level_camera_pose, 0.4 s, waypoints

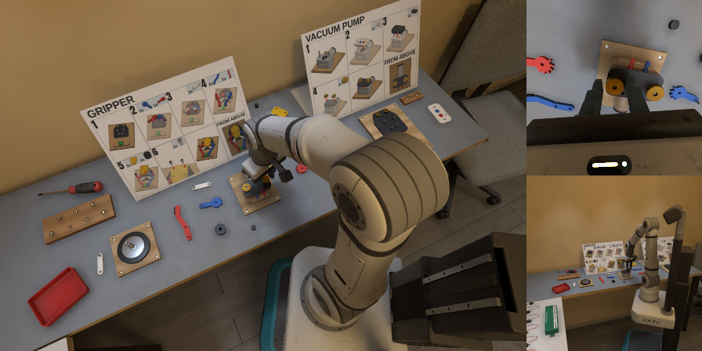R -19 763 394, 0 100 0, -75 0 -66, 32. Base. Camera 1651, -3 88 47, 100 3 0
R495691349500600500425500434032 B500500500

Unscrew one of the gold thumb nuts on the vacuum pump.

R495691349500600500425500434021
